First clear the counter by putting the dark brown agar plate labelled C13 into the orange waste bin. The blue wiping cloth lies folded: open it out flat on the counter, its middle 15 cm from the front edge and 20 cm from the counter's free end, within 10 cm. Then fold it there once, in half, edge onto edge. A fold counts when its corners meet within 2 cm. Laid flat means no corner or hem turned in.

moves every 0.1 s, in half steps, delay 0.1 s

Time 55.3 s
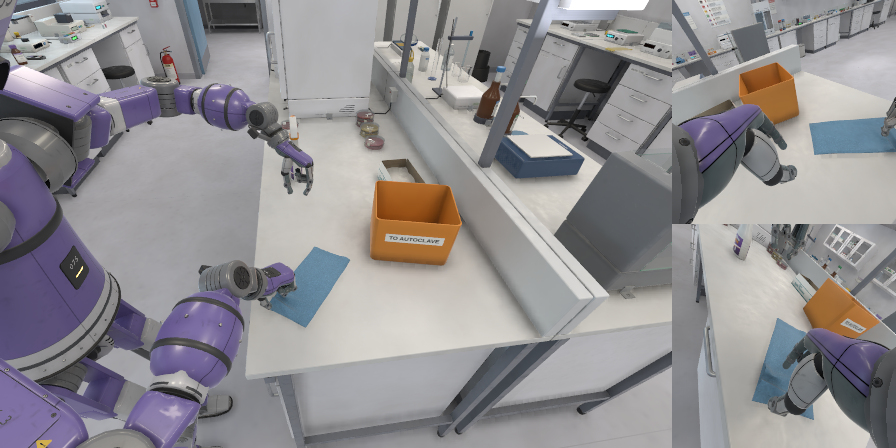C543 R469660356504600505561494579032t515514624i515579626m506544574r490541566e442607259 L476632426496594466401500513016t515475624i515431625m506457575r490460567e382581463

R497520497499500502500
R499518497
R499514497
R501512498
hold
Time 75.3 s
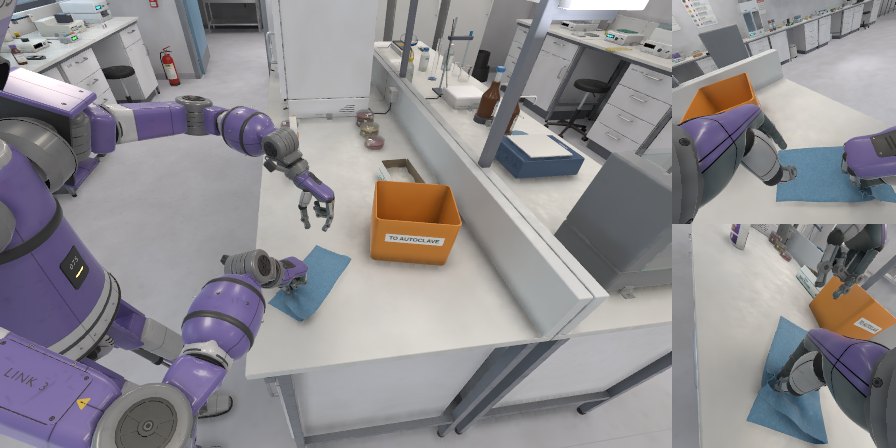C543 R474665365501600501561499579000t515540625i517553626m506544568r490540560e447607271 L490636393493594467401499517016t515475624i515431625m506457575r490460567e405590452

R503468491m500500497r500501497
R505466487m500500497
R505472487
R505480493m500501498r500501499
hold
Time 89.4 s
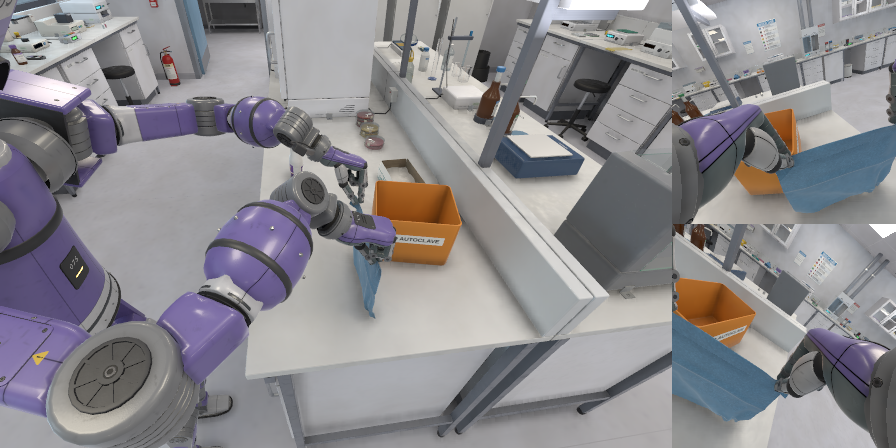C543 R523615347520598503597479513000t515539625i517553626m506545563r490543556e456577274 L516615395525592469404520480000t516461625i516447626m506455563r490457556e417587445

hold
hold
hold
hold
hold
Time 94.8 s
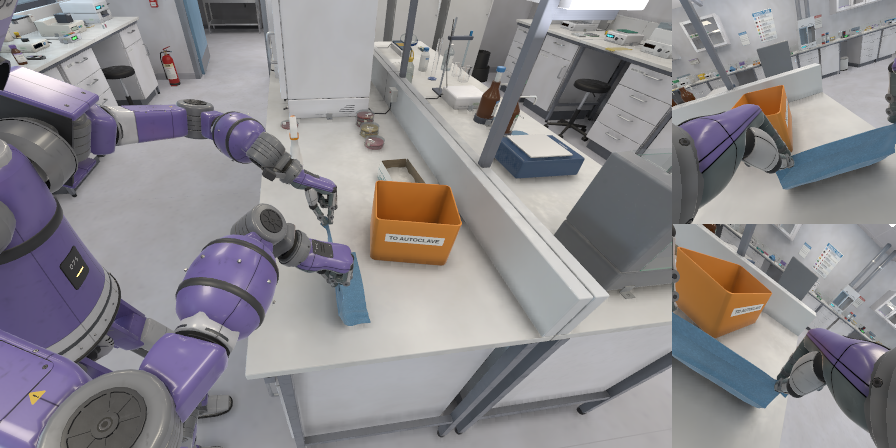C543 R501633344515599502598485513000t515539625i517553626m506545563r490543556e453587265 L494633392520593468403514481000t516461625i516447626m506455563r490457556e403593452

R431566490499500510500 L431566490499504510500
R433564491498500512500 L436562490499504510500
R434562489498500512500 L434562489499504510500
R441552492499500510500 L441554492499504510500
R445548493499500510500 L445548493499504510500
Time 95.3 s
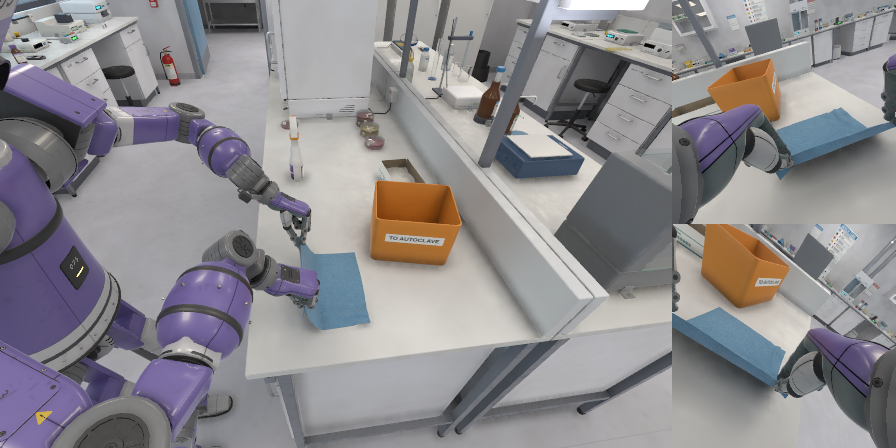C543 R483649342505600501599494513000t515539625i517553626m506545563r490543556e449595262 L477650389510594467401505485000t516461625i516447626m506455563r490457556e394597455

R447544494497500509500 L447544494499504510500e478500507
R451538493497500508500 L451538493499502508500
R466536494499500508500 L466536494500502506500
R482536496 L482536496501502504500
R500536500 L500536500
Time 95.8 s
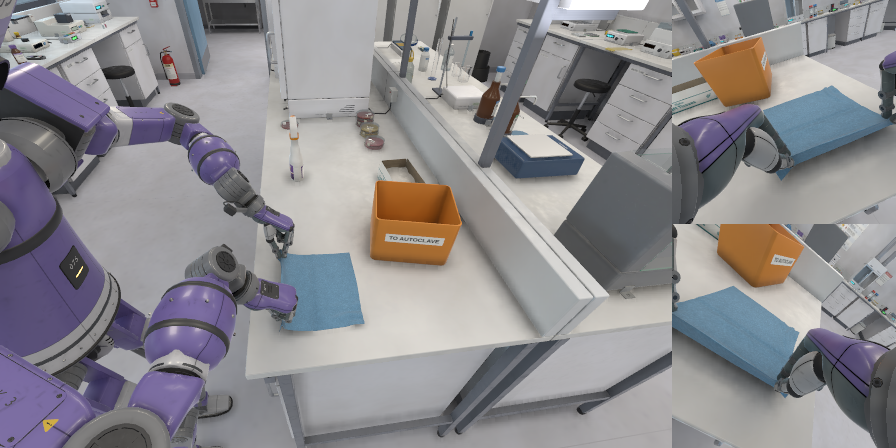C543 R472660340498600500599502513000t515539625i517553626m506545563r490543556e447601262 L466660388503594466401499487000t516461625i516447626m506455563r490457556e390599456

R509534503 L512534502499500502500
R512526502 L512528502
R508520501 L506520500
R504512499 L502512501
hold
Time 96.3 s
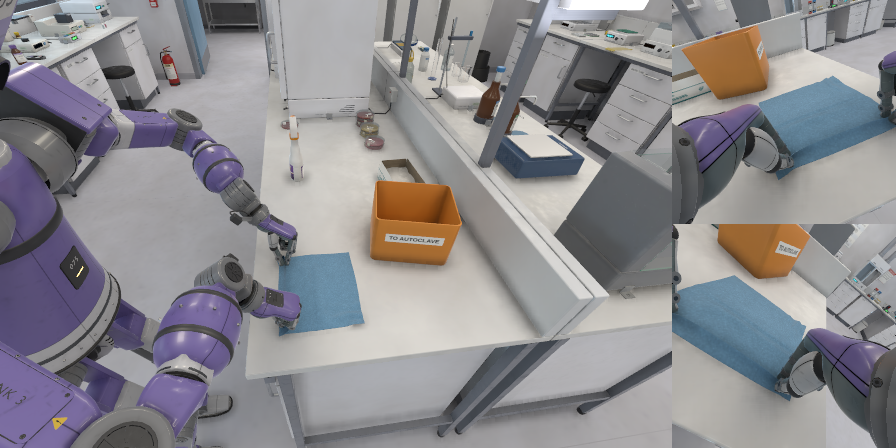C543 R474666341498600500599502513000t515539625i517553626m506545563r490543556e446603263 L468666388503594466401498487000t516461625i516447626m506455563r490457556e391602454

Lt500486495i502513495
Lt500485495i502514495
Rt501515495 Lt500486495
R498502499t501506498i501494498m500499503r500500502 Lt500494498i501506498m500501503r500501502
R494502498t500491499i499510500m500498507r500499505 L496502501t499510499i499490500m500502507r500501505
R492504497t500480500i498520501m500499507r500500507 L492504499t500515500i499480501m500501507r500504508
R492504497t500478499i498523499m500499508r500499505 L492502499t500519499i499476499m500500506r500502507
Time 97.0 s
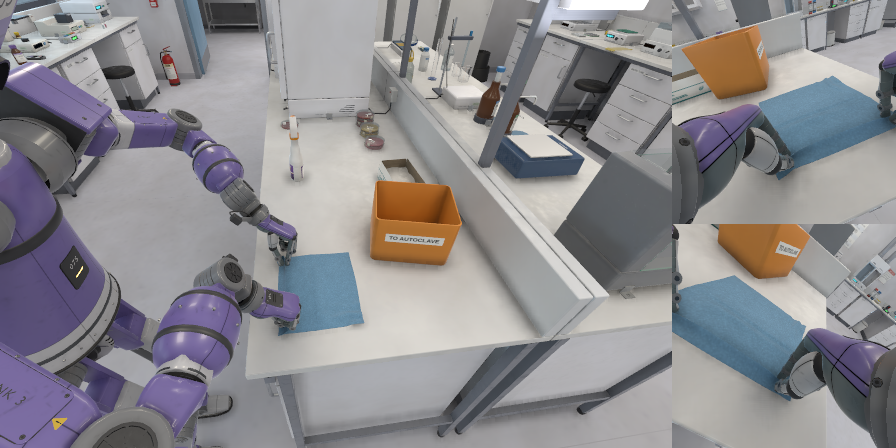C543 R473666341498600500599502513002t515533624i516557626m506543568r490542561e446603263 L467666388503594466401498487002t516466624i516443626m506457568r490459560e391602454

R492502497t500484500i499523499m500499504r500499505 L492502499t499520499i499476498m500500502r500501505
R494504498t500494500i499518498m500499503 L496504501t499513499i499481497m500500502r500500503
R494502498t500499500i500512498m500501502r500499503 L496502501t499504500i499488498m500500504r500500502
R492502499 L494500500r500500501
R492500499i500502500m500501501 L492500499t500492500i500502501m500500502
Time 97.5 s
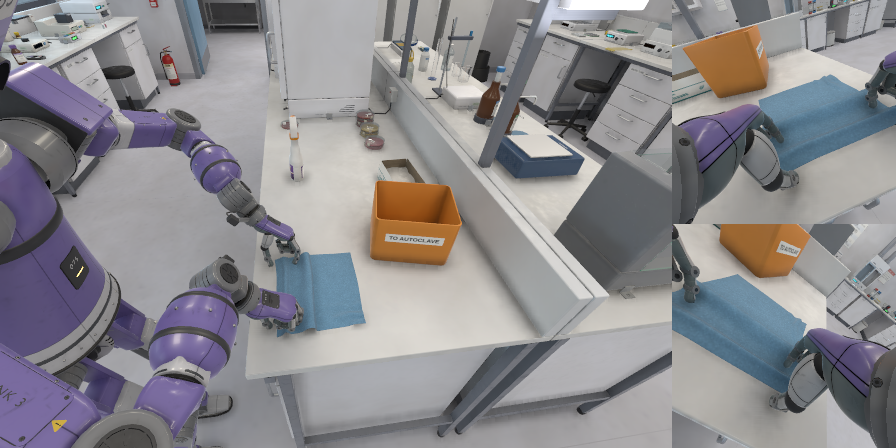C543 R472666340498600500599502513030t515518624i515583623m506543574r490540566e445604262 L465667388503594466401498487031t515483624i515416623m506456574r490460566e389602455

R494500500i500495501 L492502497t500489499i500510501m500500498r500499498
R494500500i500492502 L492502497t501486498i501515501m500500497r500500497
R494500500i500492501 L494502500m500500497
R492500499i500494501 L494502500t500496500i501505501m500500497r500500497
R492502497i500495501 L492502499t499502501i500499500m500500497r500500497
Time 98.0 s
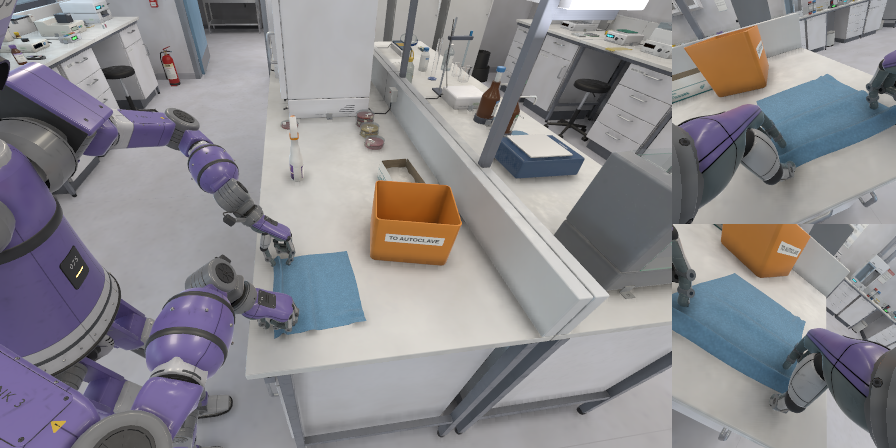C543 R470666340499600500599501513027t515518624i515576625m506544574r490540566e445604262 L464666388503594466401498487011t516469622i516429625m506456571r490460563e388602455

R494502498 L492502499i499498501m500500497
R494502498 L492502497r500499499
R492502499 L492502497m500500501r500499501
R492502499 L492502499t500501501m500500502r500500502
R494492500i500499499 L494492500i500501500m500500503
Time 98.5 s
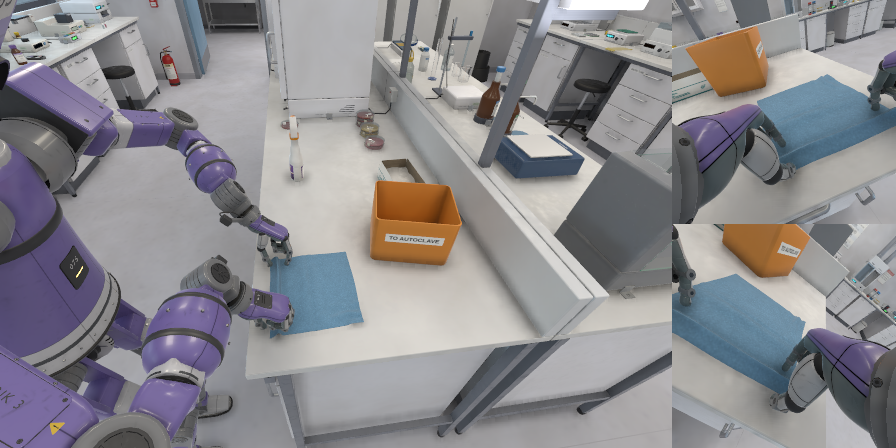C543 R468666340499600500599501513026t515518624i515574626m506544574r490540566e445604262 L462666387503594466401499487016t515472624i515426626m506456569r490459562e387601456

R498482499 L497482501t500508501m500500505r500501504
R502472501i500500499 L502474501t500510500i500498500m500501503
R502474501i500502500 L500476500m500500502
R500484500 L500484500m500500501
Lt500501500
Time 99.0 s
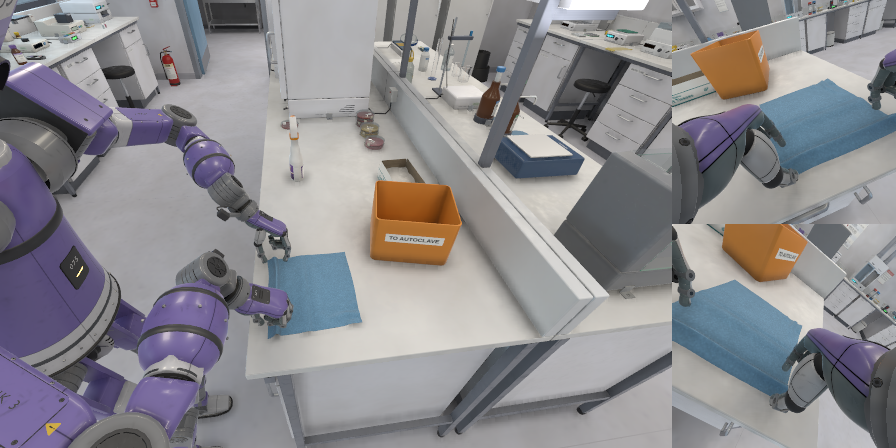C543 R468661340498600500599502513026t515518624i515575625m506544574r490540566e446602261 L461661387503594466401498487026t515482624i515425626m506457573r490460566e387599457

R500500500
hold
Rt500503500i500498500 Lt500497500i500504500
Rt500505500i500492500 Lt500495500i500506500
Ri500495500 Lt500495500
Rt500504500i500495500 Lt500496500i500506500
Rt500504500i500496500 Lt500496500i500506500
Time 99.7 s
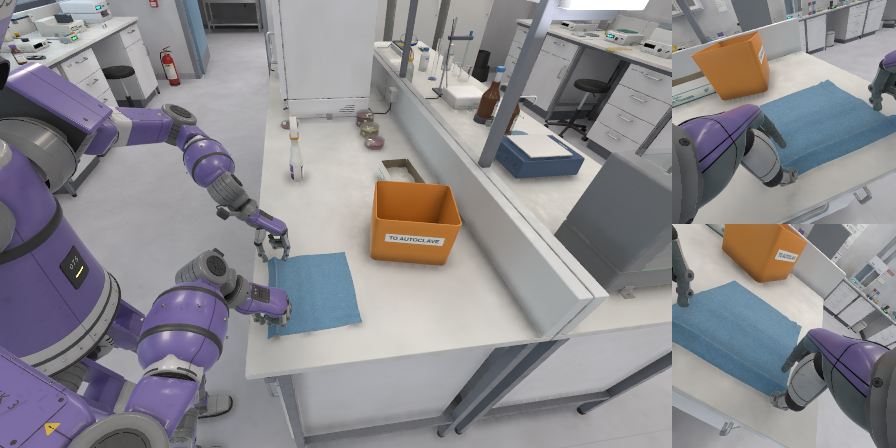C543 R468661340498600500599502513019t515523624i515570625m506544574r490540566e446602261 L461661387503594466401498487019t515477624i515429626m506457574r490460566e387599457

Rt500504500i500496500 Lt500496500
Rt500504500 Lt500496500
Ri500497499r500500499 Li500505499
Rt501507498i501492498m500500498r500500497 Li500500499
Rt500501500i500499500m499500500r500500499
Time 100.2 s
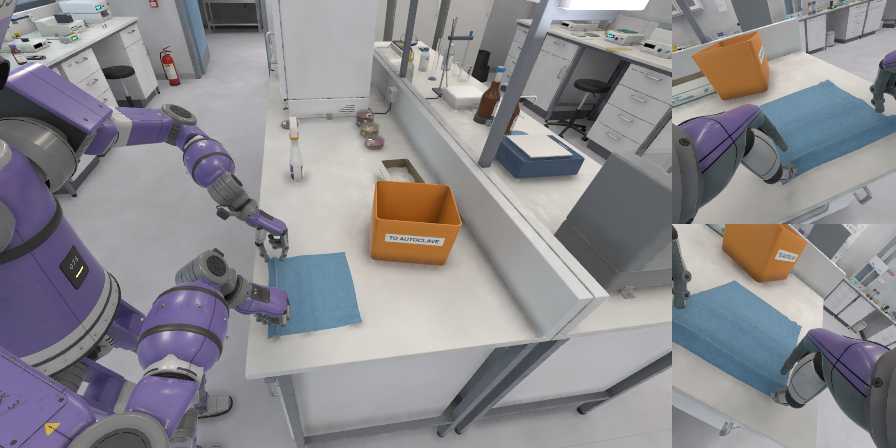C543 R468661340498600500599502513012t515528624i515565625m506544574r490540566e446602261 L461661387503594466401498487011t515472624i515436625m506457574r490460566e387599457

Rt500504499i500496499m500500499 Li500498500
Rt500506499i501494499m500500497r500501498
R502502501t499498501i499503501m500500501r500500501 L503500499
R510506501500498500500 L508504501
R516512502500496500500m500500502 L514510503500498500500
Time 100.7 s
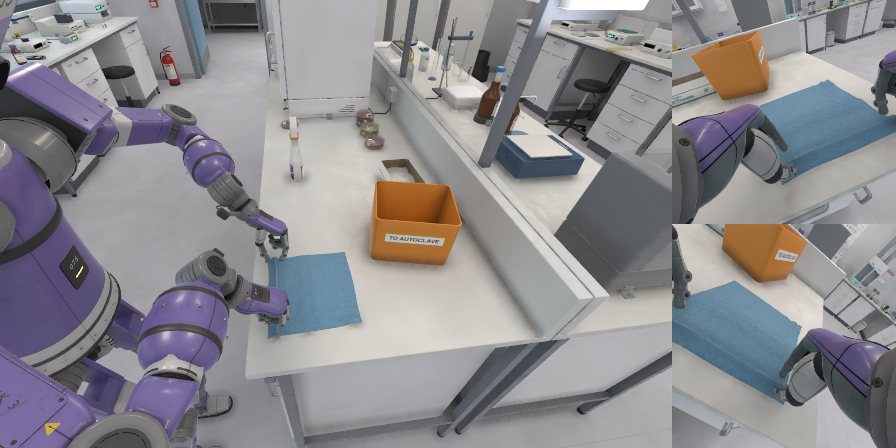C543 R468661340498600500599502513005t515532624i516561625m506543572r490541564e446602261 L462661387503594466401498487011t515472624i516435625m506457574r490460566e387599456

R515520501t500498500m500500501 L510518501e510504495
R506524500 L504524499
R500522500 L500522500
R497518501 L500516500
L500508500
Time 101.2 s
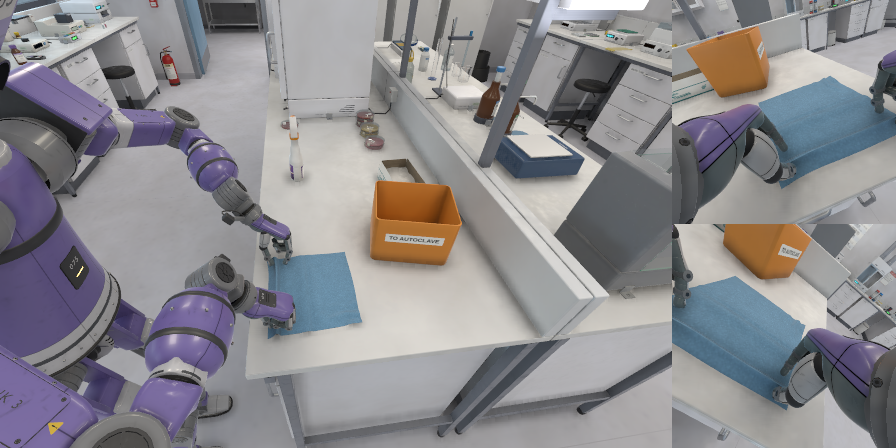C543 R471666340498600500599502515011t515528624i515565626m506544574r490540566e445604262 L463666388503594466401498486011t515472624i516435625m506457574r490460566e389601455

L500504500
R500506500
Ri500501500
Li499500501
Lt499500500
L500506500i499499501
hold
Ri500502500 Li499498500
hold
Li499497500
Rt500502501i500500501 Lt500497500i500502500
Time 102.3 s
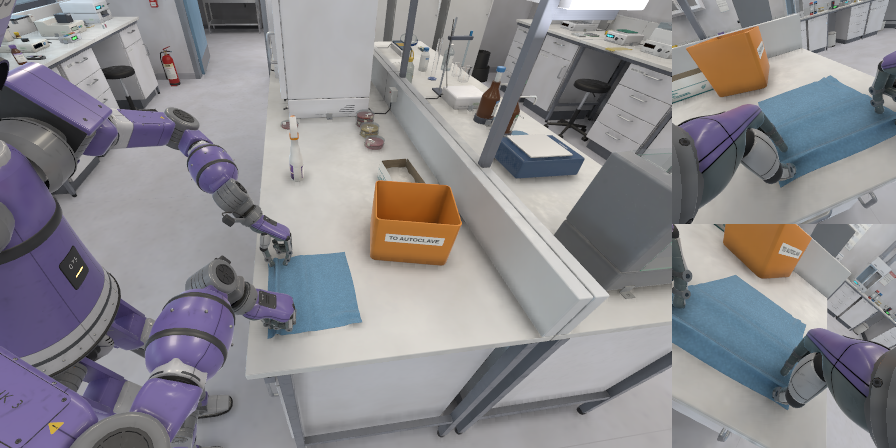C543 R471666340499600500599501515011t515529624i515565625m506544574r490540566e445604262 L463666387504594466401499486011t515472624i515436625m506457574r490460566e389601455

Rt500504501i500498501 Lt500495500i500504500
Rt500505500i500497500
Rt500507499i500495500 Lt500495500i501505500
R498506499t501507499i501494500 Lt500496500i501505500
Lt500496500i501505500
Rt500504500i501494500 Lt499495500i500505500
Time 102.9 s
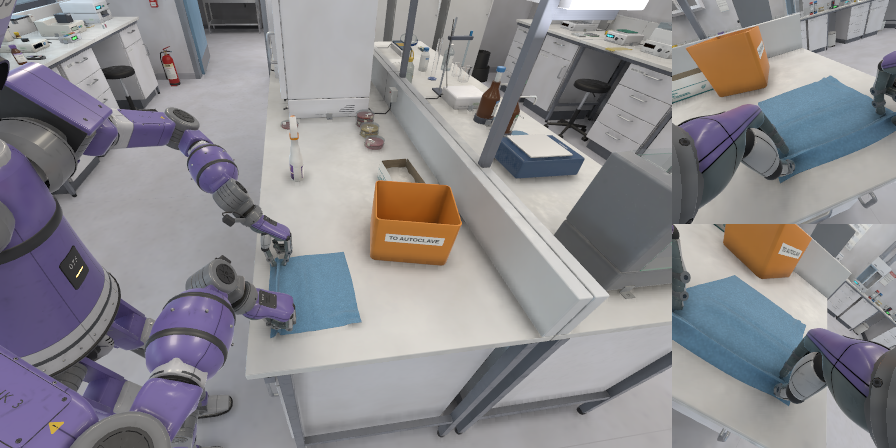C543 R471666340499600500599501515001t515536624i516560626m506543574r490540566e445604262 L464666387503594466401499486002t516466625i516441626m506457574r490460566e389601455

Rt500503500i501494500 Lt499495500i500505500
Rt500503500i501494500 Lt499495500i500505500
Rt500504500i501494499 Lt499494499i501506499
Ri501494499 Lt499493500i501506499
Rt500505500i501494498 Lt499493499i501506498
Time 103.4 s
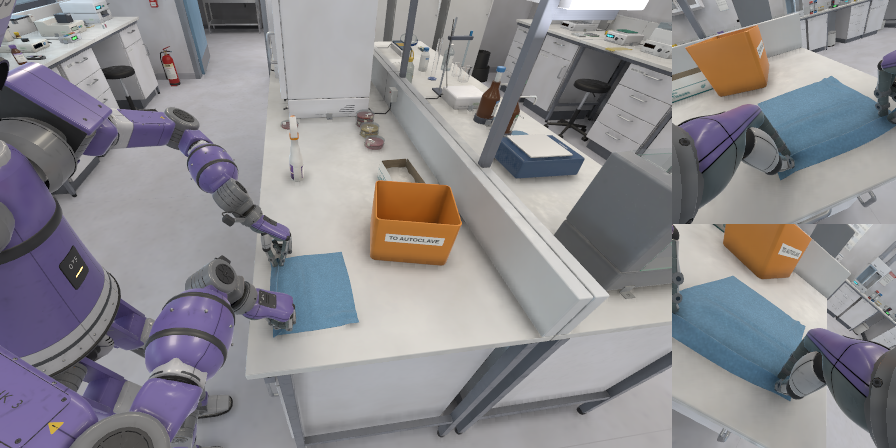C543 R471666340499600500599501515000t515540625i517554626m506543574r490540566e445604262 L463666387503594466401498486000t516462625i516447626m506457574r490460566e389601455

Rt500506500i500498500 Lt499495498i501504499
Rt500505500i500496499 Lt499490496i501509497m500500499r500500499
Rt500507497i501491497m500500499 Lt500486494i502513495m500500497r500500497
Rt501511495i502485495m500500497r500500497 Lt500484495i502514495
R501504498t502514494i503482494 Lm500500497r500500497
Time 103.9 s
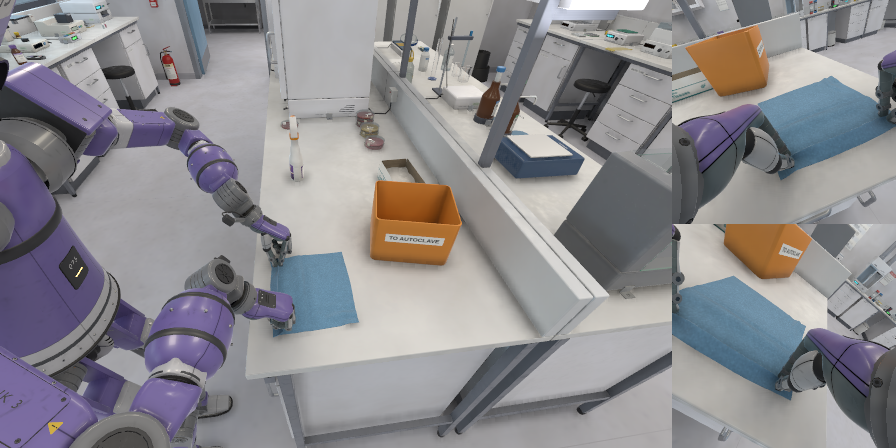C543 R470666340499600500599501515000t515541625i516555626m506544574r490540566e445604262 L463666387503594466401498486000t516462625i516448626m506457572r490460564e389601455

R501496498m500500497r500500497 L499498502m500500497r500500497
R500486500m500500497r500500497 L499486502m500500497
R504472501m500500497r500500497 L504472501m500500497r500500497
R506464500m500500497 L508464501t500488496i502510497m500500497r500499497
R510464501m500500497r500500497 L510464501t499491497i501507498m500500497
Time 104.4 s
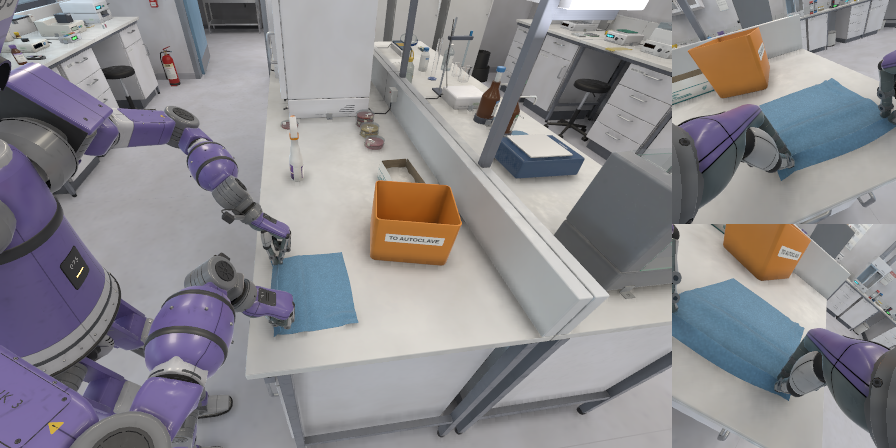C543 R471662340499600500599501515000t515539625i516552626m506544569r490540561e446601261 L464662388503594466401498486000t516461626i516448626m506457568r490460560e389599456

R510468501m500500497 L508468501m500499498r500499499
R506482502m500500497r500501497 L506482502m500499500r500499500
Rm500500497 L502494501r500499501
hold
R500500500m500501498r500501499 Lm500500501r500500501
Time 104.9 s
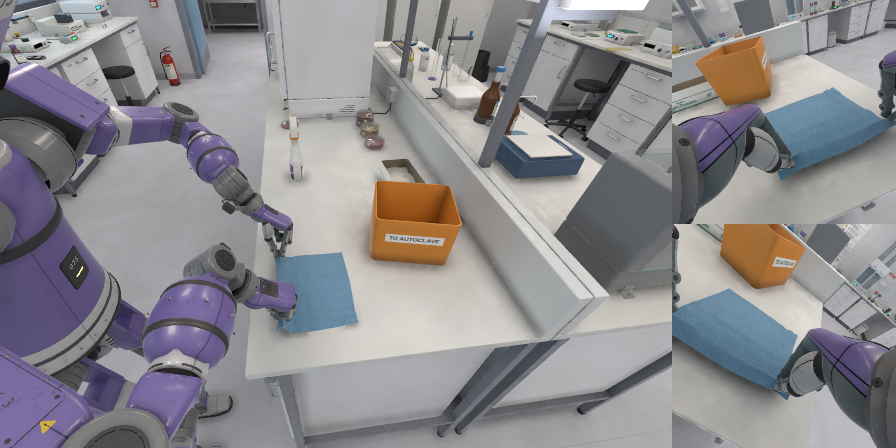C543 R472657341498600500599502515000t515539625i516553626m506544564r490541557e447599261 L465657388503594466401498486000t516462625i517448626m506456566r490458559e390598457

R500496500499500502500 L500498500
R498478499498500506500r500501499 L498480499499502504500
R494456498499502510500r499501499 L496454501499504510500
R492428497498502516500 L493426502498506516500
R487412495496502522500 L489412500497508520500
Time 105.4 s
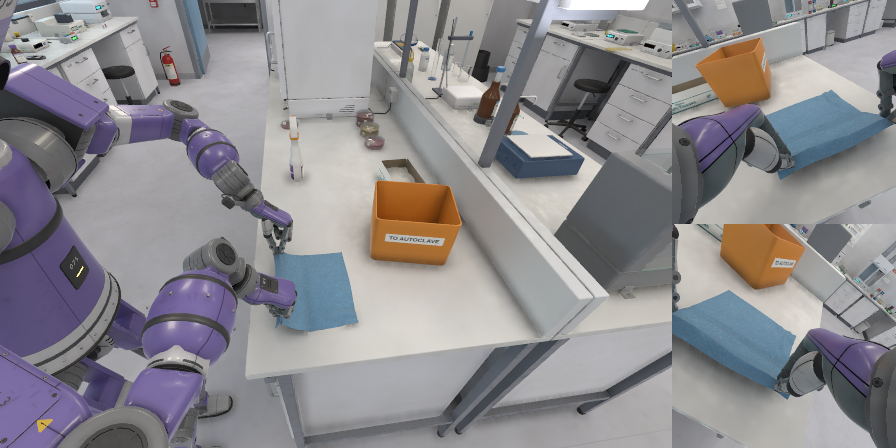C543 R471650340493600499599507514000t515539625i516553626m506545563r490543556e449594261 L465650388498594465401494488000t516462625i517448626m506456567r490458559e390593458

R476406496496502524500 L477406498496510522500i501508497
R463410495496500524500 L463410497496510522500e503452510
R448422492496500522500 L449422494496510522500t500489497i502509497m500500499r500500499
R438434490496500522500 L439434491497508520500t500485496i502510496m500500498
R431444490497500520500e508462503 L431442490498508518500t500484495i502511496m500500497r500499498
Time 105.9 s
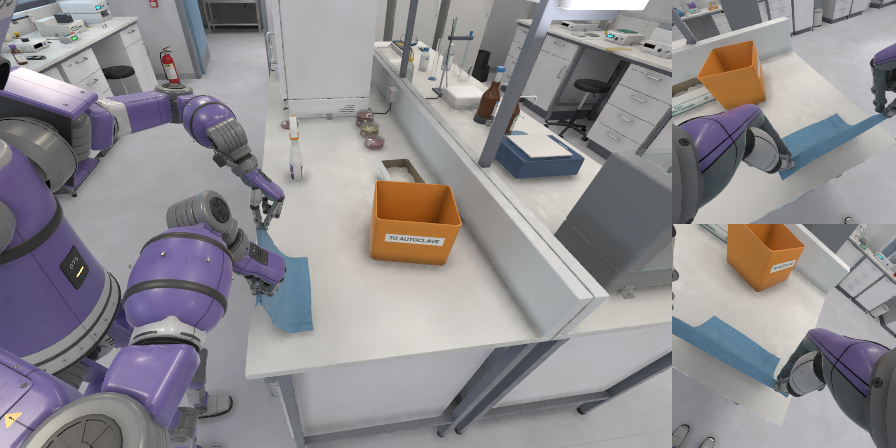C543 R461628339474596497596526513000t515539625i516553626m506545563r489543555e452583262 L455628387478590463403475496000t516463626i517450625m506456566r490458559e390582460

R429448490497500520500e506450500 L429448490498506518500t500482495i502512496r500499498
R428458489498500518500e504442499 L429460491498506518500t501480494i502512495m500499498
R433474491496500518500e502456501 L433476491498506516500r500499499
R458514493e500494500 L458514493499504510500t501484495r500500499
R484550498e497524497 L486550497
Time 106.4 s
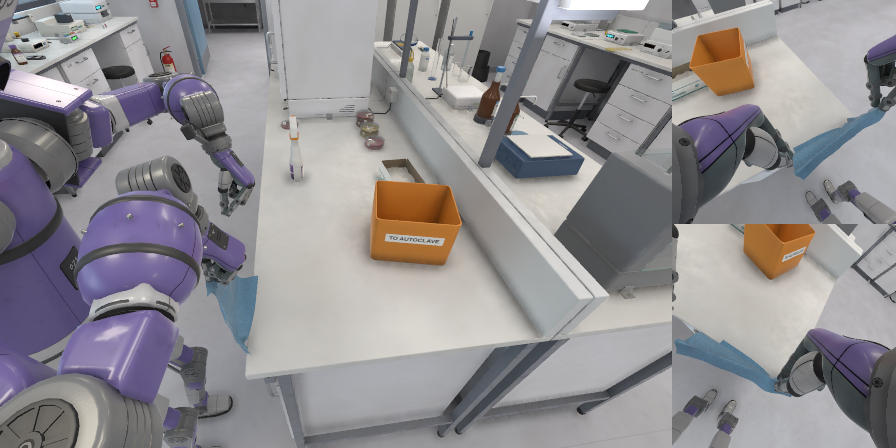C543 R443617336459591494590541512000t515539625i516553626m506545563r489543555e453573262 L436617385464586464408462502000t515459625i521451625m506455563r490457557e385577462

R510562501502500494500 L510562501500498494500
R528544504504500482500 L526544503502494484500t501492497i496504498m500501502r500501502
R538530505503500474500 L538530505502490475500m500501504r500501504
R547518506505500468500 L549518507504488470500t501493498i497503499m500501504r500501504
R554512509506500466500 L554512509506488466500t501494498i500503499m500501504r500501503
